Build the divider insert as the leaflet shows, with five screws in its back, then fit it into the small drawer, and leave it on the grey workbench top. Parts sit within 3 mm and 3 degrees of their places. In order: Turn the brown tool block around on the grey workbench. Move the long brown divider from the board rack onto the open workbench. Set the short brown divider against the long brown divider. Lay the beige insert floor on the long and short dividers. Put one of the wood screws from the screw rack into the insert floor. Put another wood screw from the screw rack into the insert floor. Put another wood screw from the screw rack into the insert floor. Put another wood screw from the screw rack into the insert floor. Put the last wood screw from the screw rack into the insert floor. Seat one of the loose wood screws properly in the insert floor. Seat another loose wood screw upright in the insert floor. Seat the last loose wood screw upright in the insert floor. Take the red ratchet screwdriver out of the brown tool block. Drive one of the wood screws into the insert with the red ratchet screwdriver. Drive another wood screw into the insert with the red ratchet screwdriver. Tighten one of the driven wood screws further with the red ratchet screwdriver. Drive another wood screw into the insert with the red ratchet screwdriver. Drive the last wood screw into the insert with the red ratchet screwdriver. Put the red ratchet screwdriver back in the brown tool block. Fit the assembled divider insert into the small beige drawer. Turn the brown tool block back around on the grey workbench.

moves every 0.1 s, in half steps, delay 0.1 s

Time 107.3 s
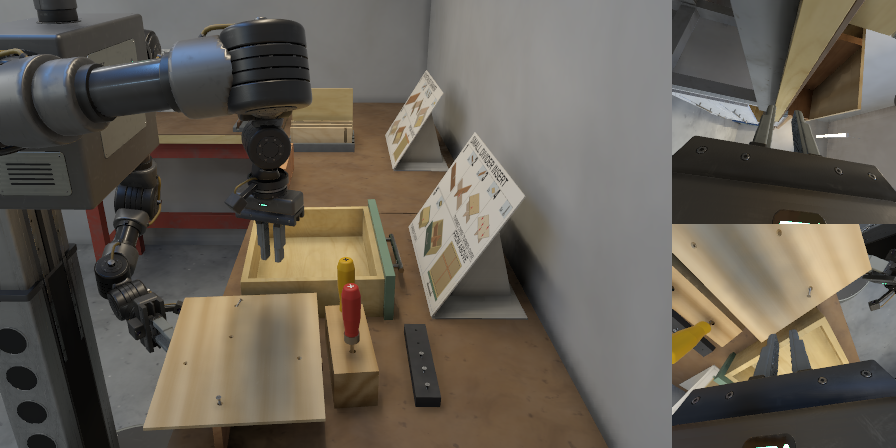C525 R475618477500600504405499530016e477526419 L420669474566500425500400500024e372636581

R629446514507488495500e492464499
R626460495507484493500e493478491
R626474474509482489500e494490483
R626490460508480487500e494500475
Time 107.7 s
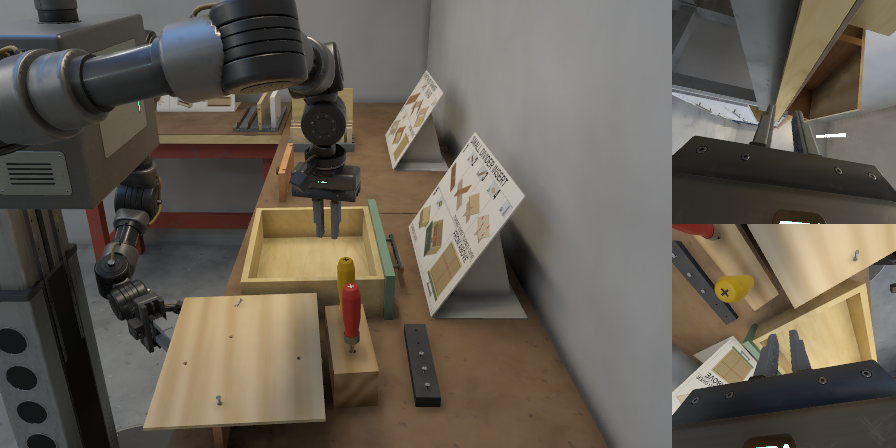C525 R497610478503600509402501522016e476521418 L420669474566500425500400500024e372636581

R623506453508480487500e500512482
R608530447503480490500e505528493
R592554439497480494500e509536505
R574580433490482499500e516552526
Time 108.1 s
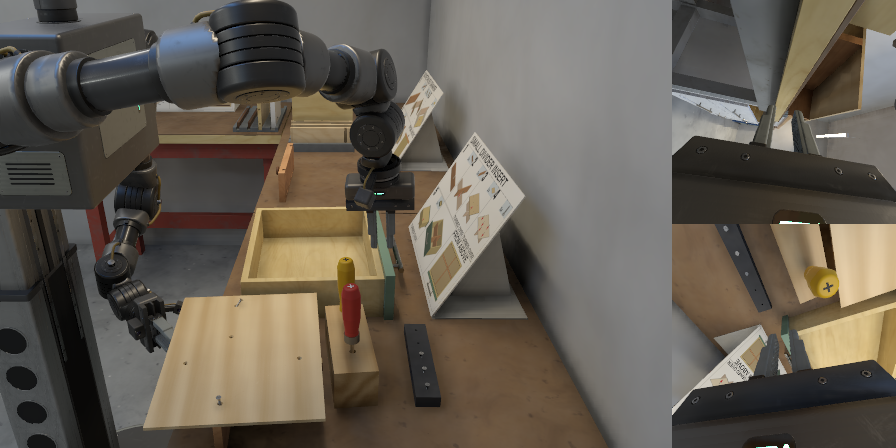C525 R520612469508599514401507509016e476523415 L420669474566500425500400499024e372636581

R559598433486484504500e518560544
R547610435483486508500
R540610440483488508500e517590566
R528604454487490506500e510598559
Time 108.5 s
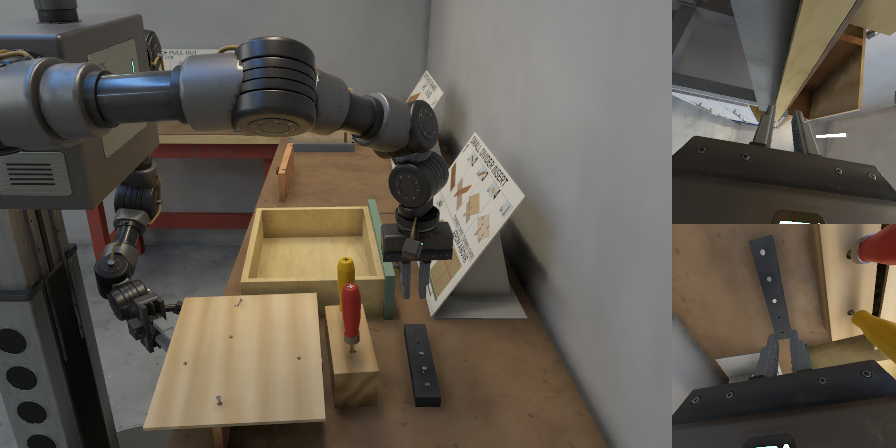C525 R532631456502600506400502497016e479534423 L420669474566500425500400500024e372636581

R516596468490494503500e503596550
R506576483e499574535
R499556494
R496534501
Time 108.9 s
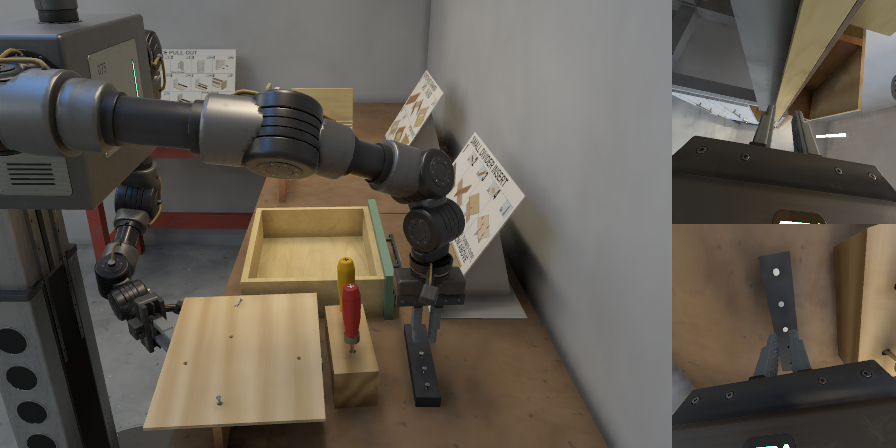C525 R536648450500600501400500493016e480551434 L420669474566500425500400500024e372636581

R496518503
R498508502
hold
hold
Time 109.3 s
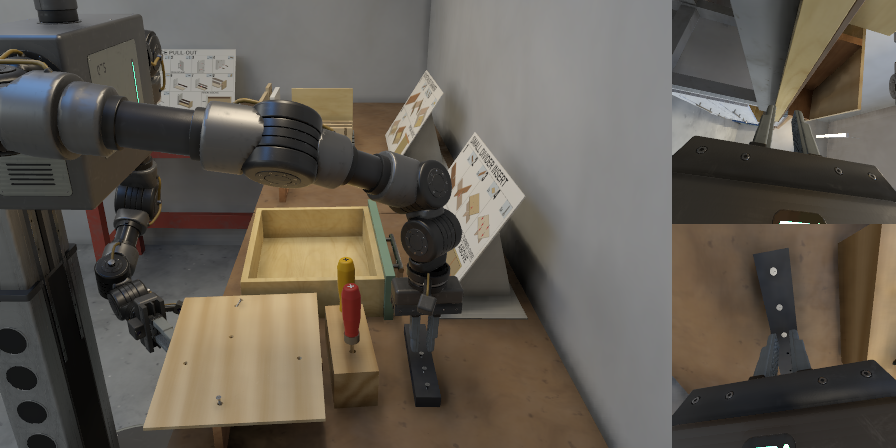C525 R535651450500600500400500493016e480555435 L420669474566500425500400500024e372636581

hold
R500506500
R498512502
R496520503
R498520502
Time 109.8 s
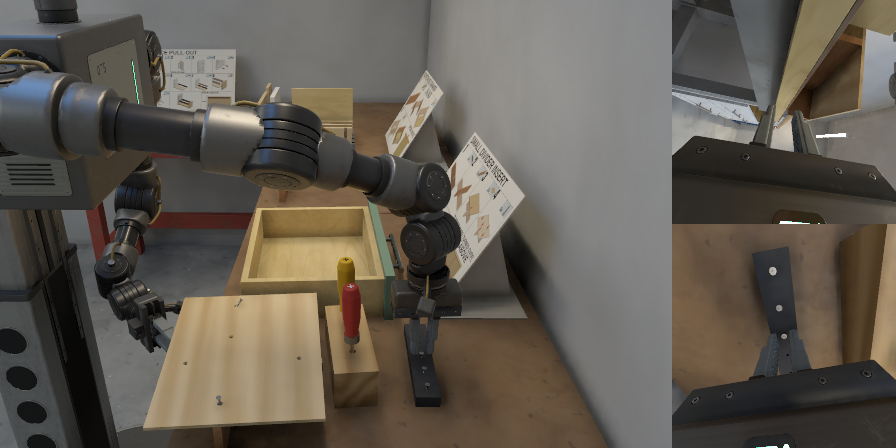C525 R535653450500600500400500493016e480556435 L420669474566500425500400500024e372636581

R498514500
hold
hold
R500500500500500500484
hold
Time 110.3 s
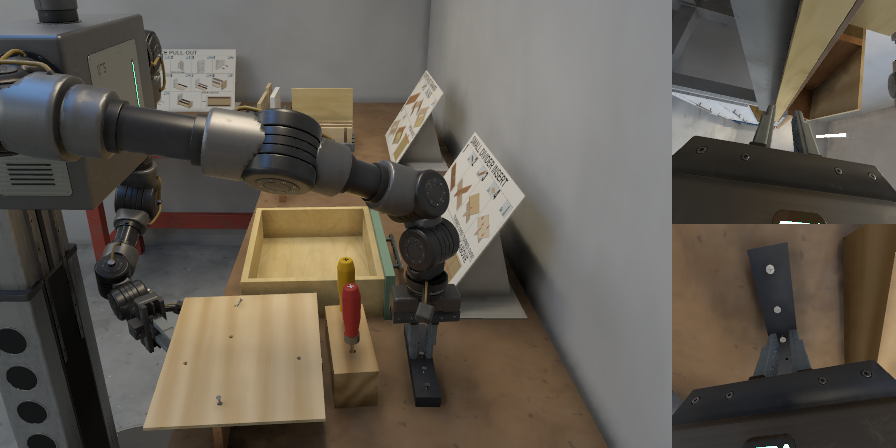C525 R535655451500600500400500493016e480558436 L420669474566500425500400500024e372636581

hold
hold
hold
hold
R500472500
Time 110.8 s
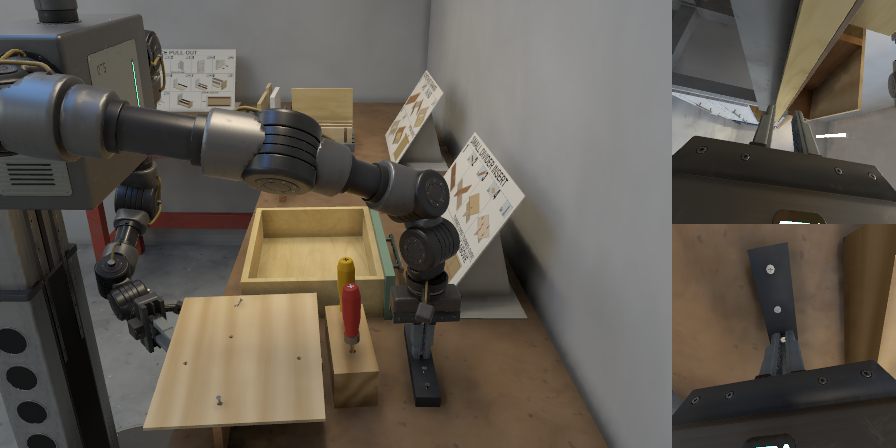C525 R535655451500600500400500493006e480558437 L420669474566500425500400500024e372636581

R500442498500498500500
R495412493500498498500
R484400484498496498500
R472384476496492499500
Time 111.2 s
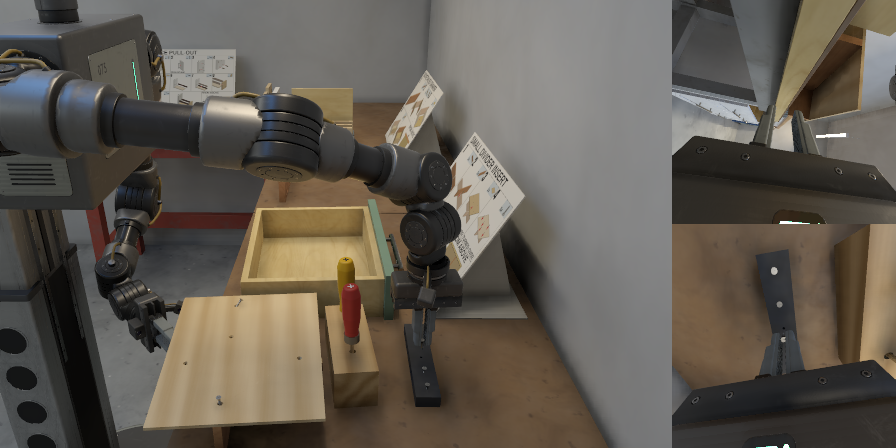C525 R535646450501600500400501492007e480550431 L420669474566500425500400500024e372636581

R462374471496490499500e483390422
R455370468495490497500
R451374466494488497500
R437392468496486501500
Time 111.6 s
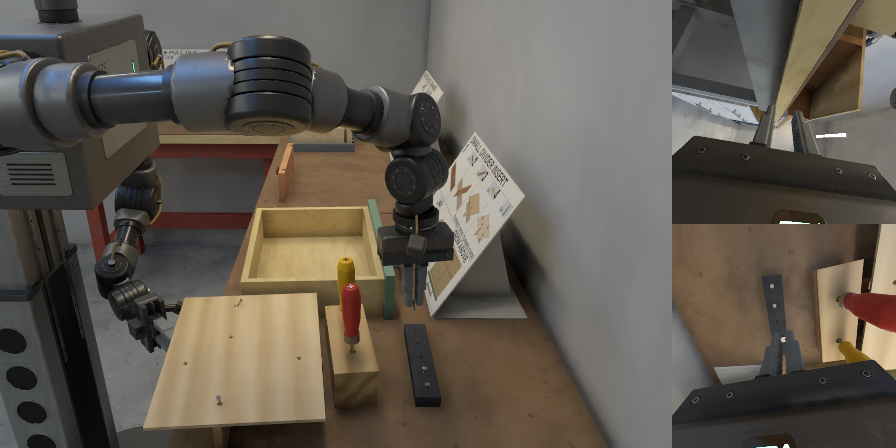C525 R528622445504600497401503487007e477530416 L420669474566500425500400500024e372636581

R422412475499484504500e457418435
R396440480503480510500e452430432
R374464483506476513500e451450426
R372498481508478513500e457486423
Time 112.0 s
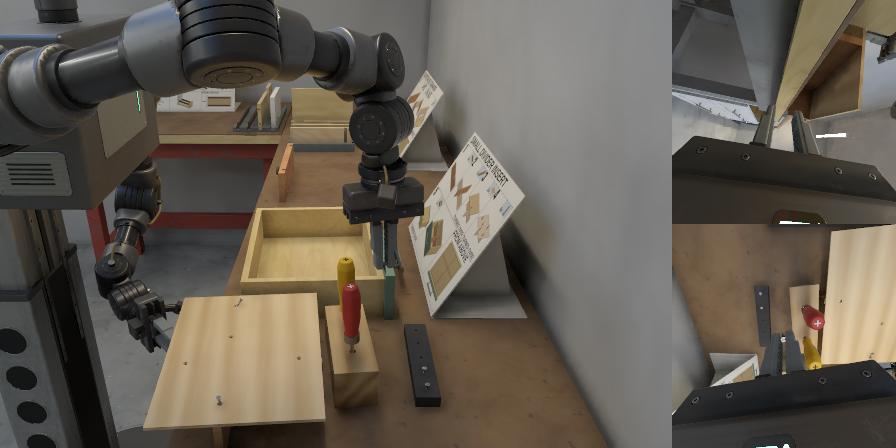C525 R513603440503600496403503476007e469514402 L420669474566500425500400500024e372636581

R388528479506480511500
R412572478503484506500
R434602479502490502500
R455618484502494498500
